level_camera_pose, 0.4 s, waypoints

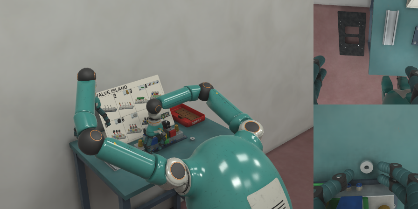R -33 959 1471, 0 100 0, -80 -1 -60, 37, tips 0 -28 145, 12 27 147, -12 27 146. L -290 745 1317, 0 100 0, 79 0 61, 126, tips 0 75 145, 12 -74 147, -12 -74 147. Base. Camera 1007, -1 44 90, 100 3 0
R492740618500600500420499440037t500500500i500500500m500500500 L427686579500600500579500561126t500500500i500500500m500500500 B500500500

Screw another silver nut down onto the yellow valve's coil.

R492747618500600500420499440024t500506500i500492500m500494500 L427687579500600500579500561126 B499500500
